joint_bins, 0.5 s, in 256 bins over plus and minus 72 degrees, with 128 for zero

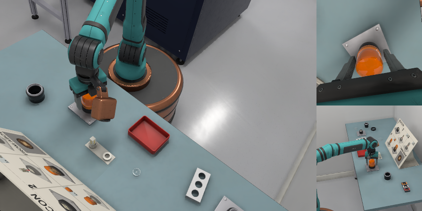R joints -35 2 102 1 76 -51, 554 354 43, -1 1 -100, -100 6 1, 71. Camera 876 900 854, -49 -38 -78, -74 65 15

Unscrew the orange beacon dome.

128 128 128 128 127 188 165
